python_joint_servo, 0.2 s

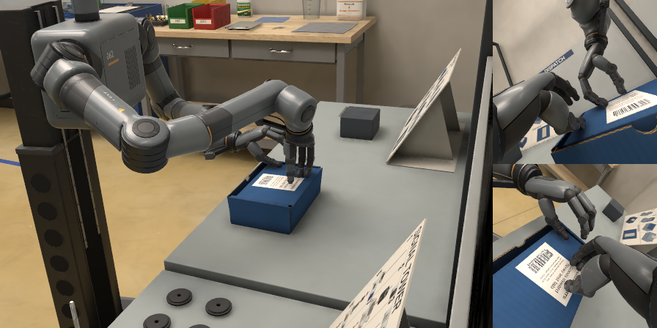R joints 54 39 -51 92 84 -74 -31, 566 -42 893, -8 -14 -99, 8 99 -14, 31, tips 17 23 124, 26 71 125, 6 70 124, -15 70 121. L joints 0 32 -40 126 124 44 -98, 528 41 905, 81 -18 -56, -58 -2 -82, 36, tips 17 -21 123, 26 -74 125, 6 -74 124, -15 -74 121. Torso joints 654. Base. Camera 744 -1264 1477, -22 89 -41, 98 21 -5
right.servo_j([0.940, 0.684, -0.894, 1.601, 1.460, -1.288, -0.544])
right.gripper.move(0.031)
right.move_thumb(0.017, 0.023, 0.124)
right.move_index(0.026, 0.071, 0.125)
right.move_middle(0.006, 0.070, 0.124)
right.move_ring(-0.015, 0.070, 0.121)
left.servo_j([-0.005, 0.561, -0.706, 2.193, 2.161, 0.762, -1.715])
left.gripper.move(0.036)
left.move_thumb(0.017, -0.021, 0.123)
left.move_index(0.026, -0.074, 0.125)
left.move_middle(0.006, -0.074, 0.124)
left.move_ring(-0.015, -0.074, 0.121)
torso.move(0.654)
base.move(0.000, 0.000, 0.000)

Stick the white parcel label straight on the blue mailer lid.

right.servo_j([0.978, 0.638, -0.895, 1.475, 1.475, -1.298, -0.611])
right.gripper.move(0.033)
right.move_index(0.025, 0.071, 0.125)
right.move_middle(0.006, 0.075, 0.126)
left.servo_j([-0.002, 0.555, -0.708, 2.178, 2.156, 0.759, -1.709])
left.gripper.move(0.050)
left.move_thumb(0.017, -0.008, 0.124)
left.move_index(0.026, -0.074, 0.124)
